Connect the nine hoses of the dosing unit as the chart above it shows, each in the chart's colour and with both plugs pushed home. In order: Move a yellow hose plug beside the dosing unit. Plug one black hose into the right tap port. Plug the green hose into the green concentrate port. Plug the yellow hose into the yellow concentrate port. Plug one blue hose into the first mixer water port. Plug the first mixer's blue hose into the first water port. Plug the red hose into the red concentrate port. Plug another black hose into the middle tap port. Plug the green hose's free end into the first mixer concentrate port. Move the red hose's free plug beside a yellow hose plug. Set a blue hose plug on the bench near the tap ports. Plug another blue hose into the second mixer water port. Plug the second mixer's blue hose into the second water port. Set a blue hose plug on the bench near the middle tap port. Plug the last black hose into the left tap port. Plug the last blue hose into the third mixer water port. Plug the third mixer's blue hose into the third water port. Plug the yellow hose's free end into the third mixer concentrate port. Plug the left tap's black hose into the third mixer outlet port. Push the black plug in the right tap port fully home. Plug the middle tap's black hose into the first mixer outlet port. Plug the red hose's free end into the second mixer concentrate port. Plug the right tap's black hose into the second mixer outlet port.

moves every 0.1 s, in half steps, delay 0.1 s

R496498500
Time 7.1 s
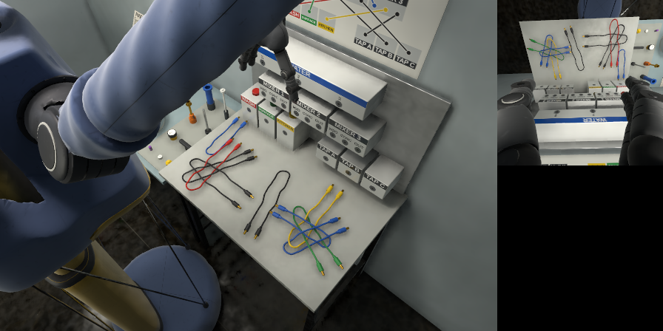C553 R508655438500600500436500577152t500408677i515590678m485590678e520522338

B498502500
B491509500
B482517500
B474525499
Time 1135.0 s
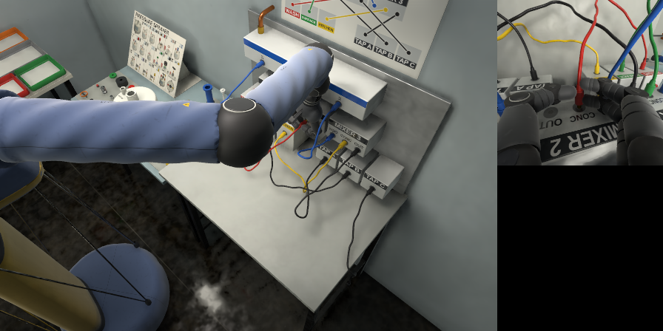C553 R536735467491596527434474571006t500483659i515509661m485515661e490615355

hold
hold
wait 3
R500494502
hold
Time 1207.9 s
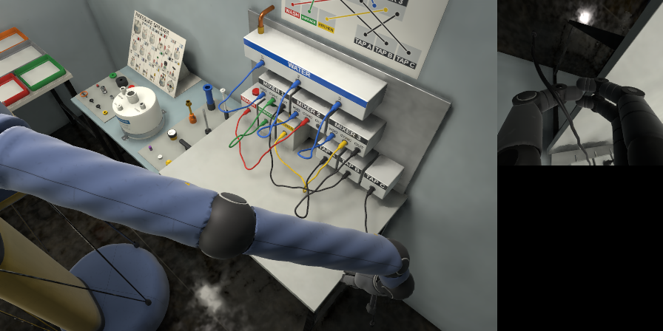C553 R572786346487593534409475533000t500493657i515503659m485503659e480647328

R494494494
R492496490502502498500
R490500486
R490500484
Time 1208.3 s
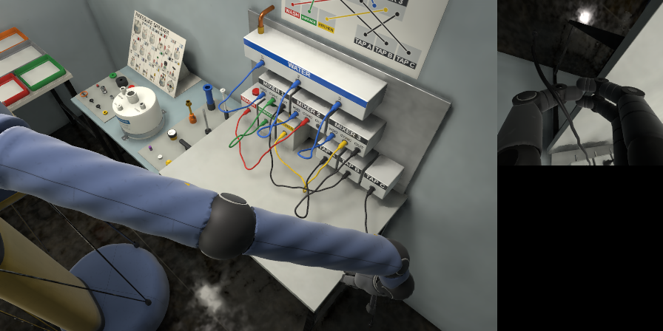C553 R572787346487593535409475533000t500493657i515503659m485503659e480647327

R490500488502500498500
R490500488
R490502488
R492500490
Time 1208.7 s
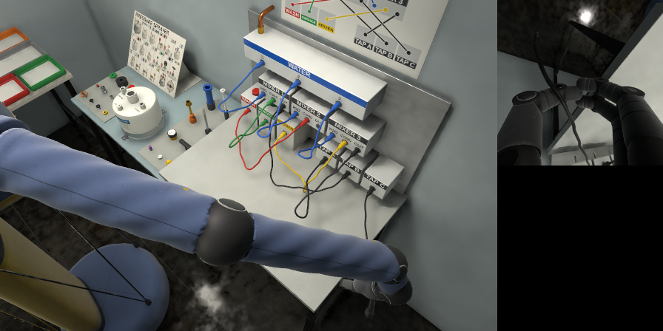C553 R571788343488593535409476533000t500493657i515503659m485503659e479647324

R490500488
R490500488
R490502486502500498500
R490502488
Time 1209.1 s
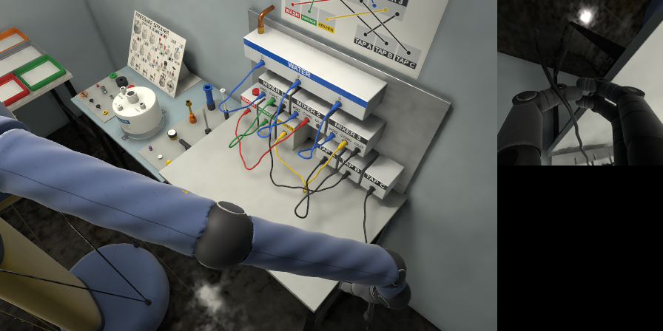C553 R571789341488593535409476533000t500493657i515503659m485503659e479647324

R488502486
R490500490
R492500490
R490500492500500498500
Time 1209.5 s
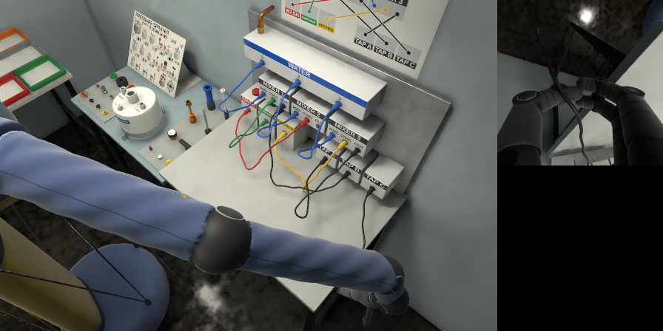C553 R569791339489593536408476532000t500493657i515503659m485503659e478648321

R490500490
R490500490
R490502490502500498500
R490502490
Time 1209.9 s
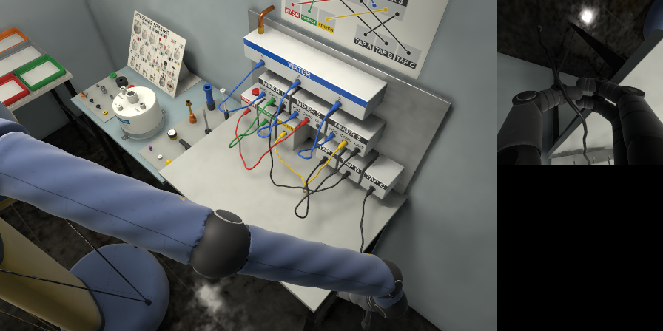C553 R569792337489593536408477532000t500493657i515503659m485503659e478648320

R488502488
R488500490
R490498490
R490498492
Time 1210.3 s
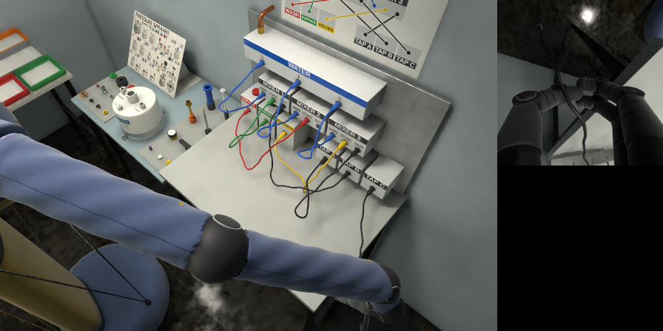C553 R567793335490593536408477532000t500493657i515503659m485503659e477649318

R490500492
R488500492
R488500492
R488498490
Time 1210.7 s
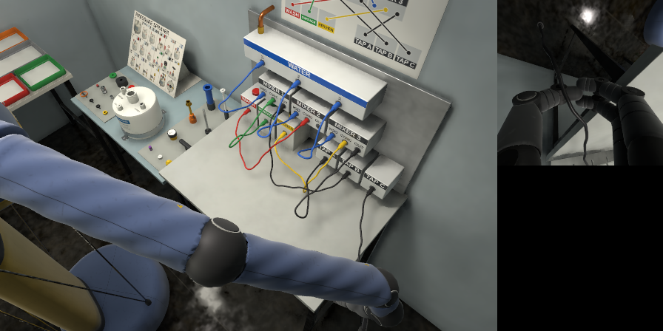C553 R566794333490593536408477532000t500493657i515503659m485503659e476649316

R488500490
R488500490
R488500492
R488498490
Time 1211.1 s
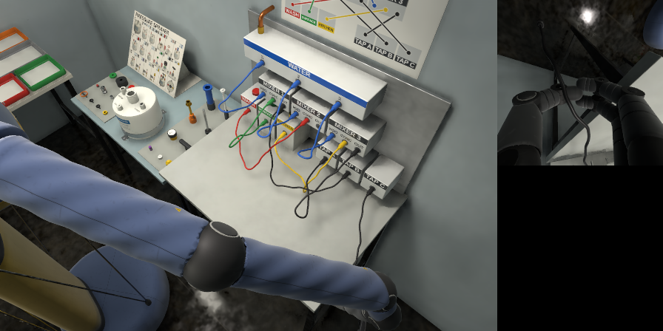C553 R565795331490593537408477532000t500493657i515503659m485503659e475649314

R488498490
R488498490
R488498492
R490498492
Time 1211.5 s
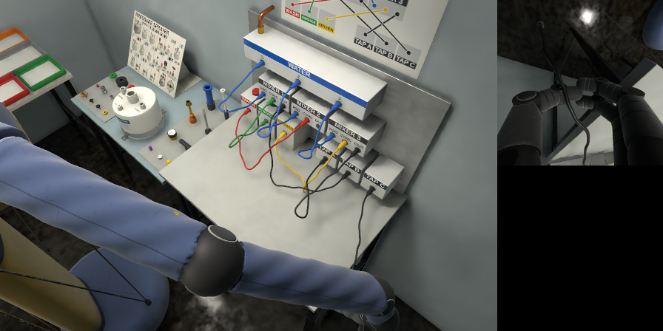C553 R563796329490593536408477532000t500493657i515503659m485503659e475648312

R490498492
R488498492
R488498492
R488496490
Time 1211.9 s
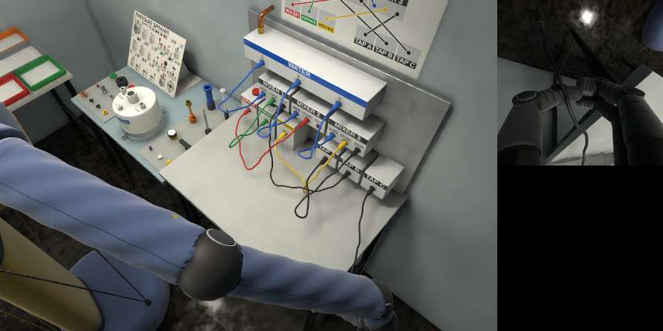C553 R562797328490593536408477532000t500493657i515503659m485503659e474648310

R490496490
R490496490
R488498490
R488498490
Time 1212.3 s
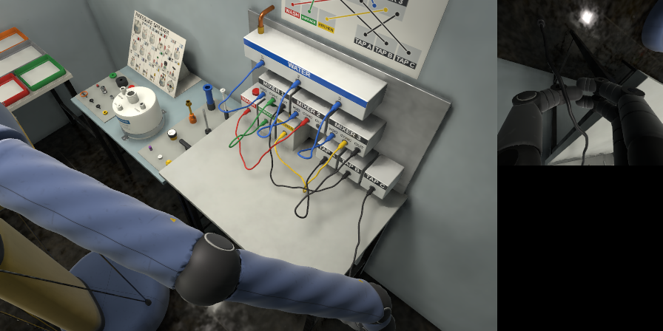C553 R560797326490593536408477532000t500493657i515503659m485503659e473648308

R488498492500498500500
R488498492
R488498492
R488498492
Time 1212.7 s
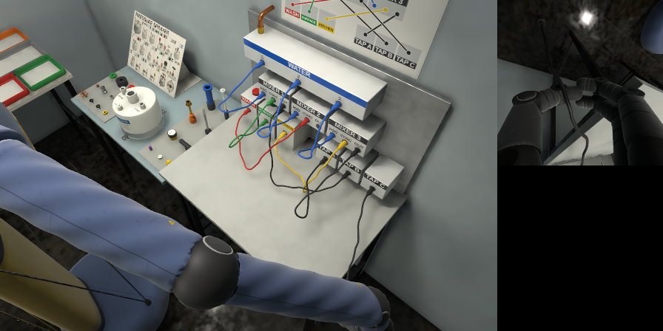C553 R559797324489593536408477531000t500493657i515503659m485503659e473647306

R490496490
R490496490
R488496490
R488498490500500502500
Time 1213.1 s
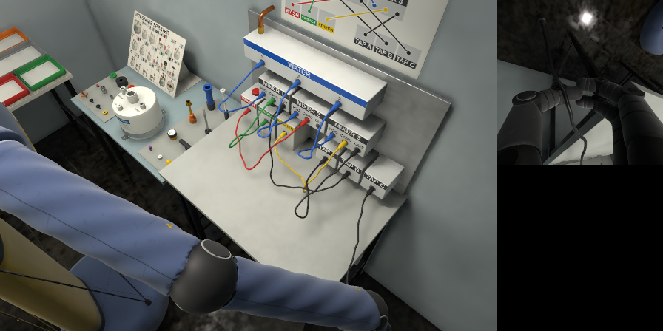C553 R557798322489593536408477531000t500493657i515503659m485503659e472647305

R488498492
R488498494
R488498490
R488498492
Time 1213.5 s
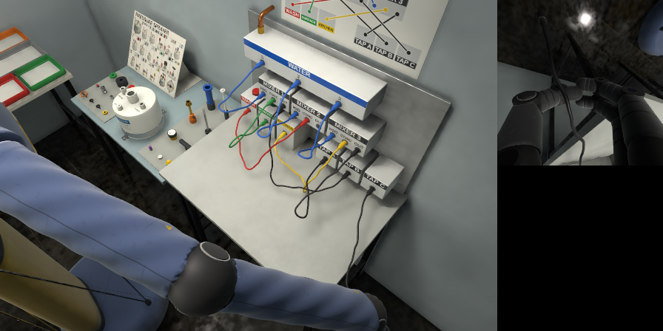C553 R555798320488592536408476531000t500493657i515503659m485503659e471647303

R488498492
R490496494
hold
hold
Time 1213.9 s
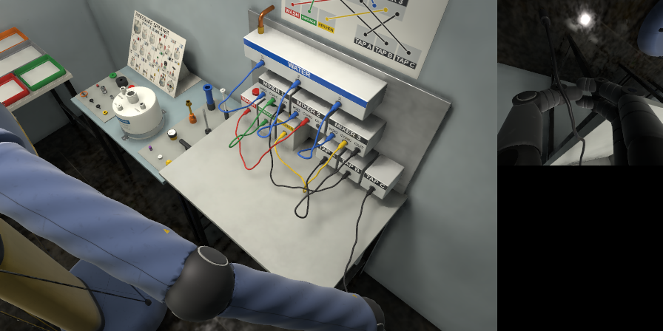C553 R554799319488592536408476531000t500493657i515503659m485503659e471646302

R496496500
hold
hold
R500496502
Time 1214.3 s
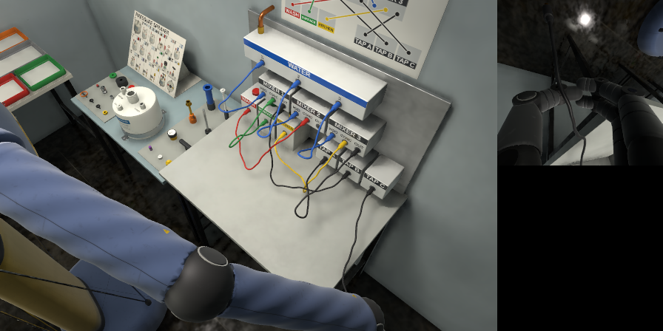C553 R554799319488592536408476531000t500493657i515503659m485503659e471646302

hold
hold
hold
hold
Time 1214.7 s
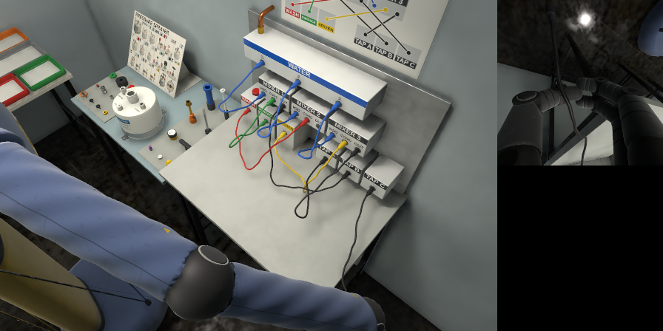C553 R554799319488592536408476531000t500493657i515503659m485503659e471647302

hold
hold
hold
hold
hold
R496496500
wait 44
R496486502498502500500
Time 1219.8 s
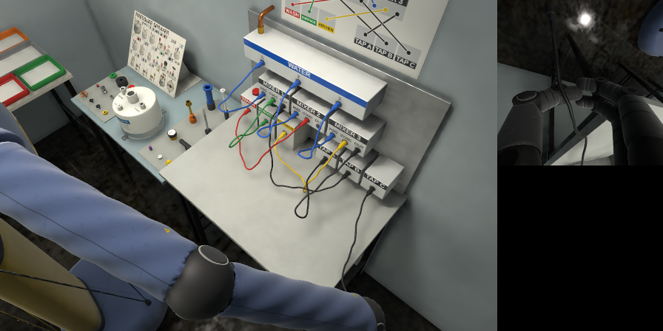C553 R554799319488592536408476531000t500493657i515503659m485503659e471647302

R496474502498502502500
R496460502498502502500
R496450506496502502500
R494440506494504504500
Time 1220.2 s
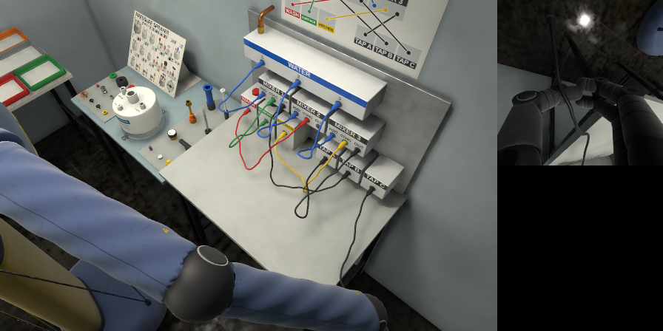C553 R554795319488593535408476532000t500493657i515503659m485503659e471643300

R496430506496504506500
R496426506496504506500
R494428508494504506500
R492428508494506506500
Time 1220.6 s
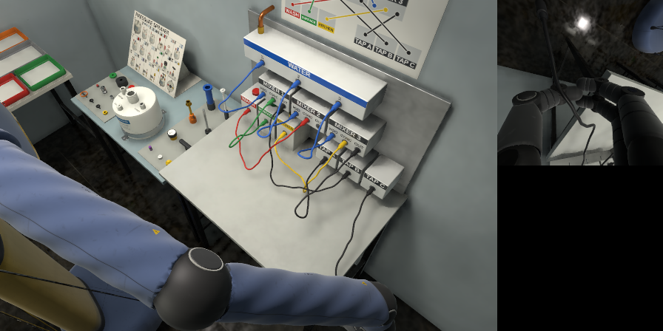C553 R554782320487594533410475536000t500493657i515503659m485503659e471633295

R490428510496506506500
R488428512496506506500
R488430514494506508500
R488430514494506508500e508474512
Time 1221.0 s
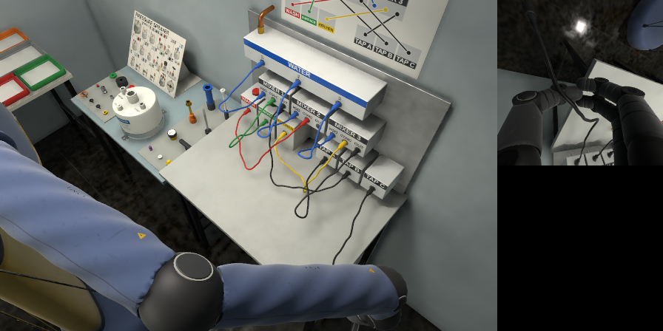C553 R553767322485594530413473541000t500493657i515503659m485503659e469624290

R486430518496506508500
R486430520496508506500
R482432522496508506500
R481434528496510506500
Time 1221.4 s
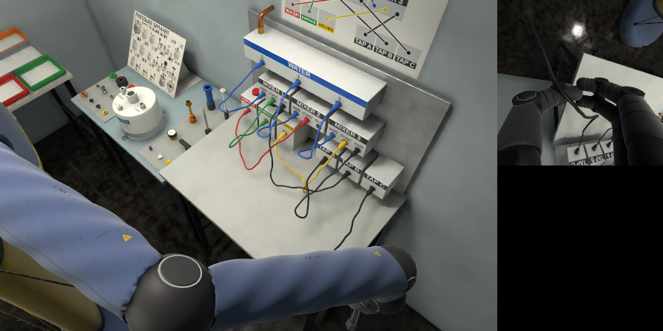C553 R550753326483595527416471547000t500493657i515503659m485503659e467617286

R477440534496514508500
R471452543496516508500
R467462551496518506500
R461472555496520504500
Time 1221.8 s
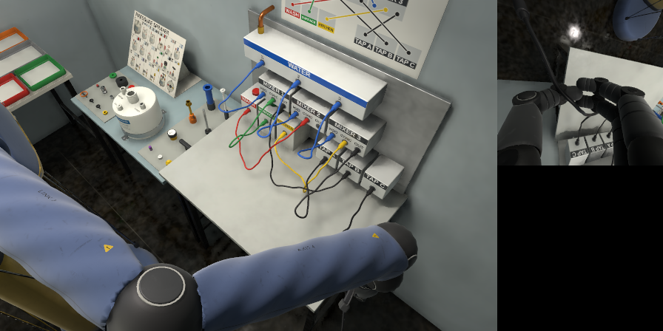C553 R546741333481595526423469556000t500493657i515503659m485503659e464613281

R459478557498520504500
R459484557500522504500
R459490557500522502500
R457494557500522502500
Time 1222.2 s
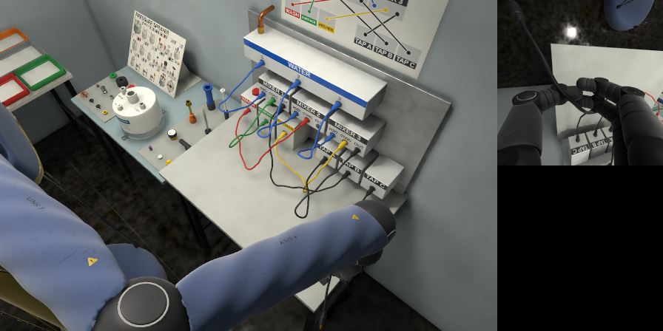C553 R538737344483595526433469568000t500493657i515503659m485503659e461613277

R459494555500522502500
R459496555500522502500
R459498557500522502500e498496498
R457500559500524502500
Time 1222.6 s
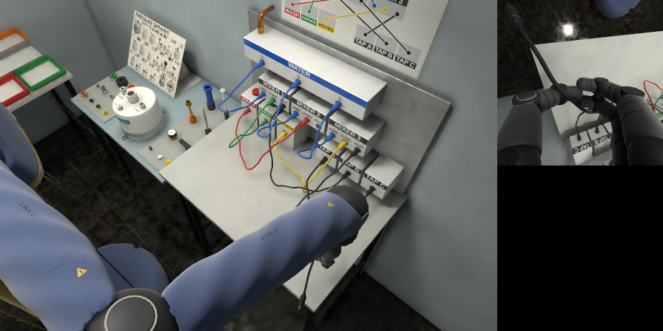C553 R530737356486595528445469578000t500493657i515503659m485503659e458613273

R461498563502524500500
R459500561500524500500
R459498561500524500500
R459500561502522502500
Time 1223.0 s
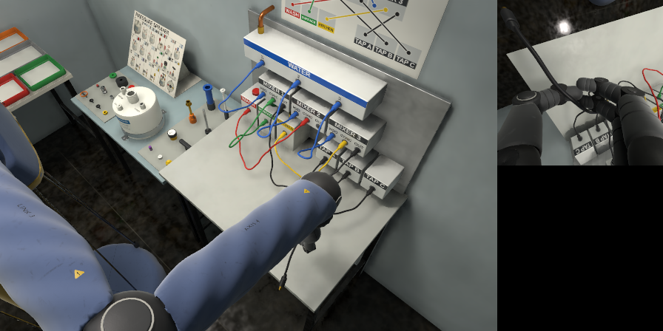C553 R522737369491595529460470587000t500493657i515503659m485503659e458613273

R459500559502522502500
R465498553502520500500
R473498541500518500500
R479498530500512500500
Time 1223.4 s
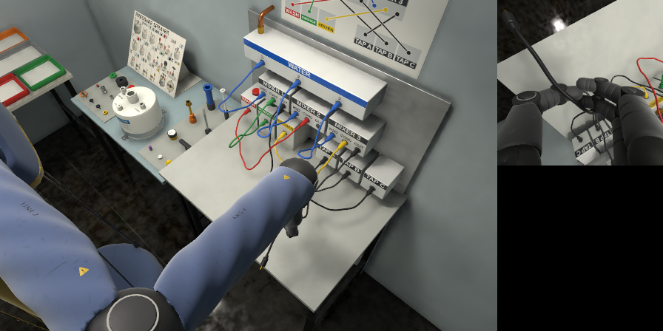C553 R515738381495595531475469592000t500493657i515503659m485503659e459614274

R484498520502508500500
R490498510
hold
R496496500500500500500
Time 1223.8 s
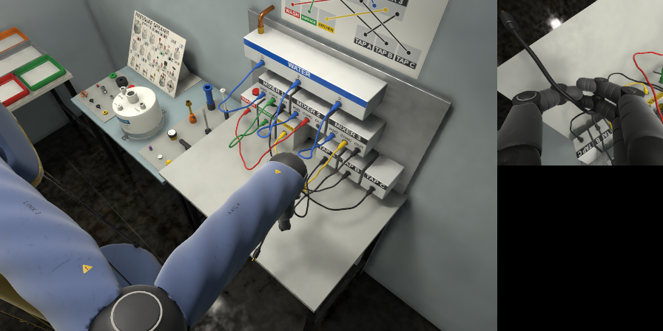C553 R512738386497595531481469593000t500493657i515503659m485503659e460614275

hold
hold
hold
R494498506500504500500
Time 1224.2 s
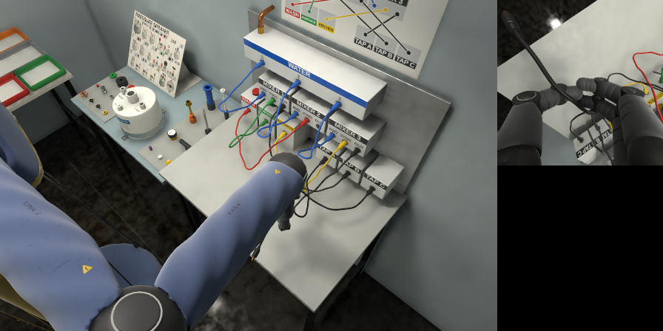C553 R512738386497595531482469593000t500493657i515503659m485503659e460614275

R490502514498510500500
R486504522498514500500
R485506528498518502500e512500516
R483508536500524502500
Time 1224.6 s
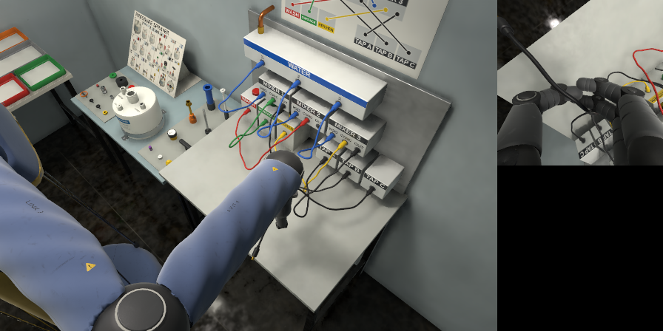C553 R511739389499595531487469594000t500493657i515503659m485503659e460614276

R481510544500528502500
R479512544498530502500
R481514544498530500500
R485516544498530500500
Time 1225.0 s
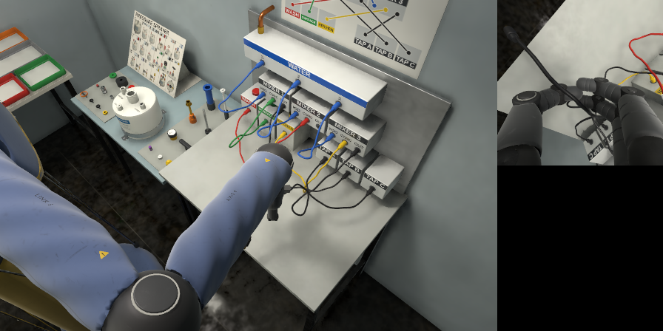C553 R507742397503595530507470595000t500493657i515503659m485503659e464615281

R487520542498530500500
R491524540498530500500e527510543
R493528538496530502500
R497530540496532502500
